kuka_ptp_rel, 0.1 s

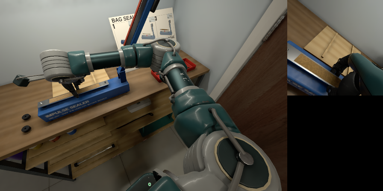R joints 89 32 -85 106 -126 89 -97, 575 -27 83, 0 3 -100, 99 -17 0, 28, tips 16 25 124, 24 67 125, 7 67 125, -10 43 56, -22 42 51. Torso joints 515. Base. Camera 114 -50 472, 51 -40 -77, -62 -79 0

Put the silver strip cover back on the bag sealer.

GRIP(27.2)
SET_thumb({thumb_x 0.0, thumb_y -4.0, thumb_z 0.0})
SET_index({index_x -0.1, index_y 3.1, index_z 0.0})
SET_middle({middle_x 0.0, middle_y 1.0, middle_z -1.0})
